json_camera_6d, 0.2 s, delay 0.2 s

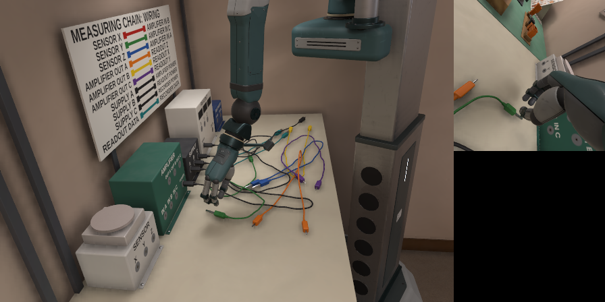R -24 121 898, -8 83 55, -60 40 -69, 12, tips 16 36 122, 23 63 124, 6 64 124. Base. Camera 567, -9 -89 -44
{"arm": {"position": [-0.024, 0.121, 0.898], "rotation": [0.797, 0.381, -0.469, -0.599, 0.398, -0.695], "gripper": 0.012, "thumb": [0.016, 0.036, 0.122], "index": [0.023, 0.063, 0.124], "middle": [0.006, 0.064, 0.124]}, "base": [0.000, 0.000, 0.000]}

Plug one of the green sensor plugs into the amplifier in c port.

{"arm": {"position": [-0.023, 0.127, 0.898], "rotation": [0.798, 0.379, -0.467, -0.597, 0.402, -0.694], "gripper": 0.025, "thumb": [0.015, 0.026, 0.124], "index": [0.024, 0.066, 0.125], "middle": [0.006, 0.067, 0.125]}, "base": [0.000, 0.000, 0.000]}
